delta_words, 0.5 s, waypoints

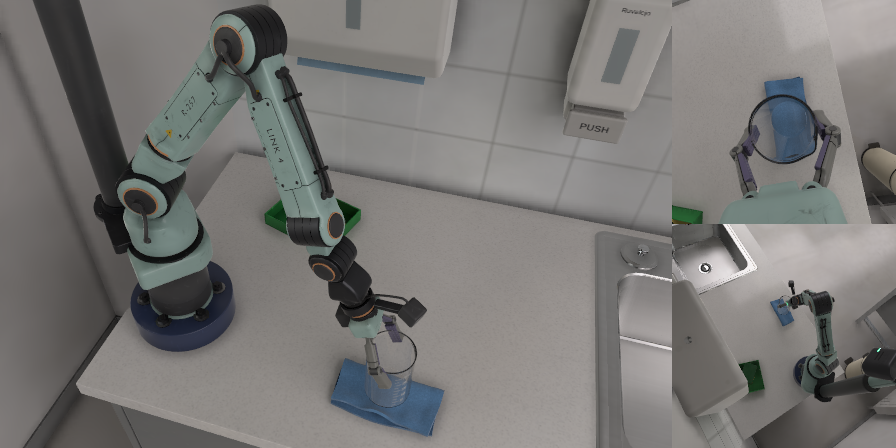R 80 725 475, 40 91 -12, -28 0 -96, 68. Camera 839, 0 70 72, 100 -1 0

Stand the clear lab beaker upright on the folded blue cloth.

R down 26 ccw 1 close 10
